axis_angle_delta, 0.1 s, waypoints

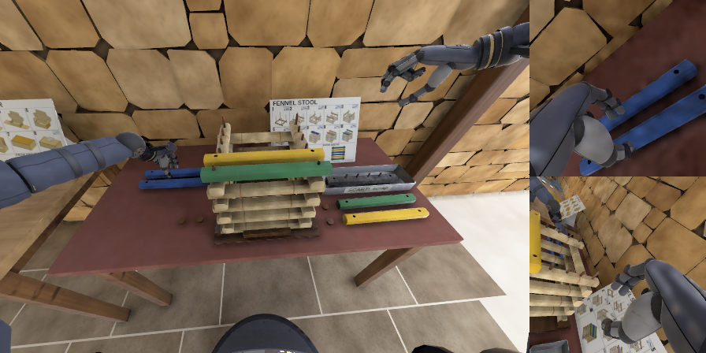R 590 -338 400, 22 40 -89, 42 78 45, 43, tips 15 18 124, 24 76 125, 7 76 125, -10 40 66, -21 39 59. L 660 367 81, 0 0 -100, -100 -6 0, 42, tips 15 -18 124, 24 -75 126, 6 -75 126, -10 -40 66, -21 -39 60. Base. Head -1 45. Camera 132 -1 568, 71 -1 -71, -2 -100 0

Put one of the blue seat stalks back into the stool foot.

right position: 0.0 0.0 0.1; rotation: -0.23 0.63 -0.74 0.3; gripper: 4.4; thumb: 0.0 0.0 0.0; index: 0.0 -0.1 0.0; middle: 0.0 0.0 0.0; ring: 0.0 0.1 -0.1; little: 0.0 0.0 -0.1
left position: 0.0 0.0 -2.2; rotation: -0.12 -0.79 0.60 0.4; gripper: 4.2; thumb: 0.0 0.0 0.0; ring: 0.0 0.0 -0.1; little: -0.1 0.0 0.0
base: 0.0 0.0 0.1
head: -0.3 -0.1
